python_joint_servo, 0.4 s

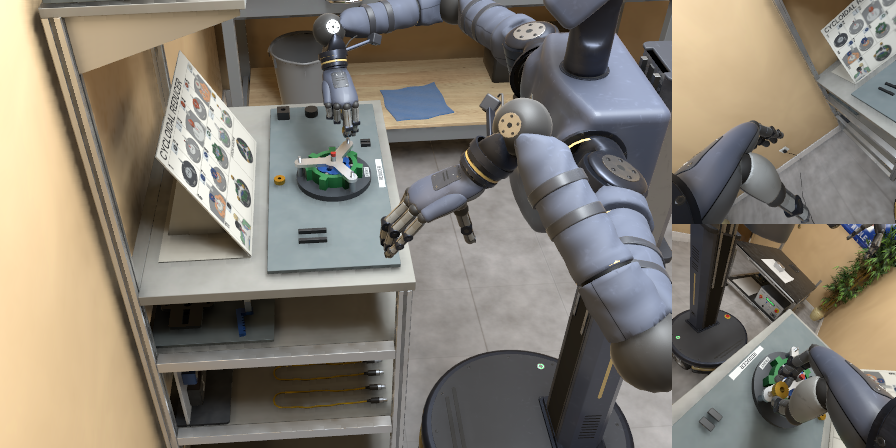R joints 72 74 -75 96 122 -83 -83, 435 -344 110, -1 0 -100, -20 98 0, 18, tips 15 29 124, 24 61 126, 6 62 125, -10 42 56, -22 42 51. L joints 111 85 -62 139 98 -99 54, 340 301 335, 0 0 -100, -100 0 0, 96, tips 15 12 123, 21 -106 124, 4 -106 125, -13 -107 122, -28 -104 102. Torso joints 695. Base. Camera 481 1111 1053, -1 -76 -65, -100 3 -2
right.servo_j([1.264, 1.293, -1.316, 1.673, 2.127, -1.446, -1.449])
right.gripper.move(0.018)
right.move_thumb(0.015, 0.029, 0.124)
right.move_index(0.024, 0.061, 0.126)
right.move_middle(0.006, 0.062, 0.125)
right.move_ring(-0.010, 0.042, 0.056)
right.move_little(-0.022, 0.042, 0.051)
left.servo_j([1.945, 1.478, -1.085, 2.418, 1.718, -1.732, 0.946])
left.gripper.move(0.096)
left.move_thumb(0.015, 0.012, 0.123)
left.move_index(0.021, -0.106, 0.124)
left.move_middle(0.004, -0.106, 0.125)
left.move_ring(-0.013, -0.107, 0.122)
left.move_little(-0.028, -0.104, 0.102)
torso.move(0.695)
base.move(0.000, 0.000, 0.000)

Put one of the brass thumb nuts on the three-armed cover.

right.servo_j([1.254, 1.292, -1.318, 1.670, 2.126, -1.437, -1.457])
right.gripper.move(0.003)
right.move_thumb(0.016, 0.042, 0.121)
right.move_index(0.022, 0.052, 0.123)
right.move_middle(0.006, 0.057, 0.122)
right.move_ring(-0.010, 0.042, 0.057)
right.move_little(-0.021, 0.041, 0.051)
